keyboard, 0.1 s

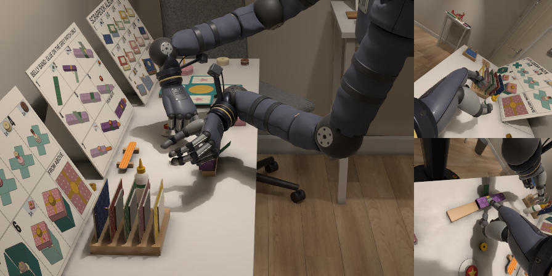R -76 718 1608, -5 99 11, 45 12 -89, 0, tips 33 78 95, 27 144 97, 5 40 64, -10 37 59, -22 38 54. L -94 626 1332, -90 31 -32, -34 0 94, 49, tips 15 -15 125, 24 -78 125, 7 -78 125, -10 -40 66, -21 -39 60. Camera 740, -1 41 91, 100 3 0

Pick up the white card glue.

R> index 0 1 -1 L> a4 f10 s1
